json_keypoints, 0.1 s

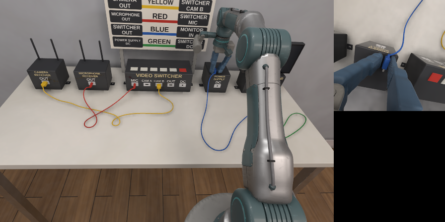R 695 208 124, -1 3 -100, -34 94 3, 19. Base. Camera -204 184 637, 71 19 -68, 31 -95 5
{"arm": {"points": [696.0, 205.2, 243.6, 701.2, 190.4, 123.1, 687.9, 226.6, 124.3]}, "base": [0.0, 0.0, 0.000]}

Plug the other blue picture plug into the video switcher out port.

{"arm": {"points": [695.8, 204.6, 243.3, 702.4, 186.6, 122.7, 686.6, 229.5, 124.1]}, "base": [0.0, -0.2, 0.000]}
